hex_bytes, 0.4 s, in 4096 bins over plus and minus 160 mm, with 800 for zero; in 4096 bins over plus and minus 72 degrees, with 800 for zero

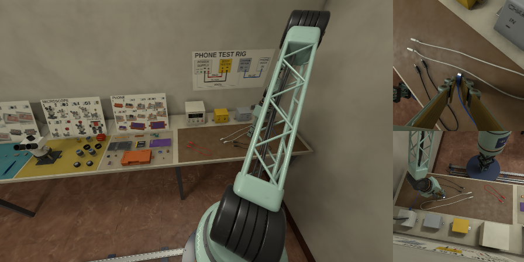R 434 802 803, -21 96 -19, 72 28 64, 19. Base. Camera 830, 0 69 72, 100 0 0

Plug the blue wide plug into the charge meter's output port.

80C7EA8197697F8801E51800800800
